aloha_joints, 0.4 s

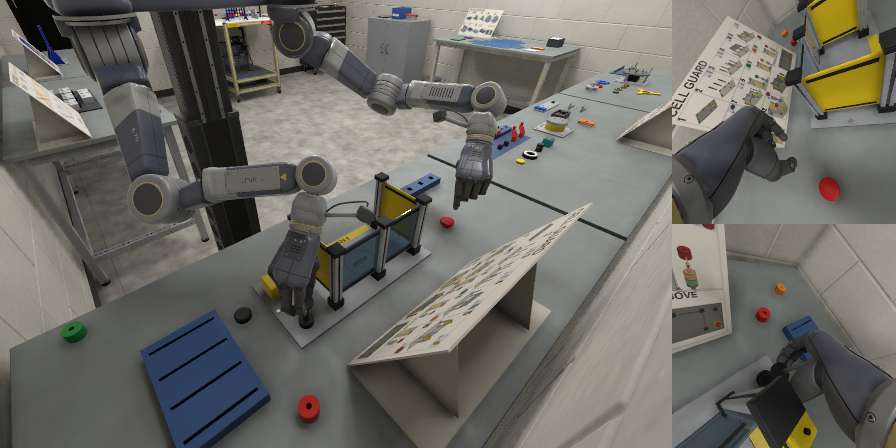R joints 5 46 -56 70 0 -107 100, 549 -114 82, 0 0 -100, 48 -88 0, 28, tips 14 24 124, 24 67 125, 6 67 125, -10 43 56, -22 42 50. L joints 50 60 -55 55 80 -82 -67, 576 334 134, 0 0 -100, -50 86 0, 17, tips 15 -25 124, 15 -69 125, 6 -44 74, -10 -40 66, -21 -39 60. Torso joints 631. Base. Camera 875 -306 568, -60 50 -63, 64 77 0
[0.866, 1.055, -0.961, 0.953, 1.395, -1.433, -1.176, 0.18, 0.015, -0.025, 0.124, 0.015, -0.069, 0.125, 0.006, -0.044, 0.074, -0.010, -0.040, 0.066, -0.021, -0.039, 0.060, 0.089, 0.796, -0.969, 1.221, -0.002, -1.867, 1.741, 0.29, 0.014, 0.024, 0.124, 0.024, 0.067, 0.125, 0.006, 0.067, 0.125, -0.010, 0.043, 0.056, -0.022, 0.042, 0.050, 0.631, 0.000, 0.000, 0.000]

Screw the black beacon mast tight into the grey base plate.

[0.866, 1.055, -0.961, 0.952, 1.396, -1.433, -1.177, 0.17, 0.015, -0.025, 0.124, 0.016, -0.069, 0.125, 0.006, -0.044, 0.074, -0.010, -0.040, 0.066, -0.021, -0.039, 0.060, 0.079, 0.802, -0.961, 1.208, 0.000, -1.875, 1.753, 0.14, 0.017, 0.033, 0.122, 0.023, 0.064, 0.124, 0.006, 0.063, 0.124, -0.010, 0.043, 0.056, -0.021, 0.042, 0.050, 0.631, 0.000, 0.000, 0.000]
